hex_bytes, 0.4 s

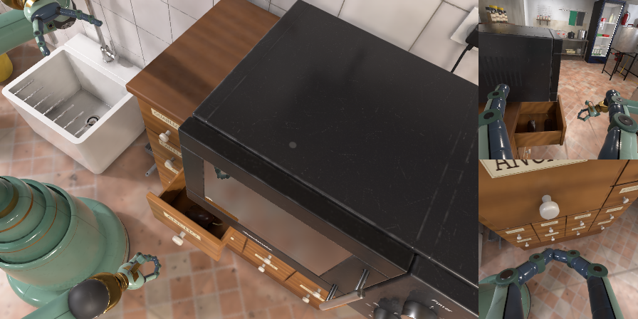R -119 770 158, 52 67 52, 72 -2 -70, 0, tips 0 -8 94, 0 -1 93. L -240 416 442, 76 7 -65, -65 -3 -76, 83, tips 0 50 96, 0 -49 97. Camera 841, 7 88 48, 100 -8 0

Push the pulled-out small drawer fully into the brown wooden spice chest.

80B7E79448747427DBE6F8008008008008008008007FC7FD800800800000800800800800800800
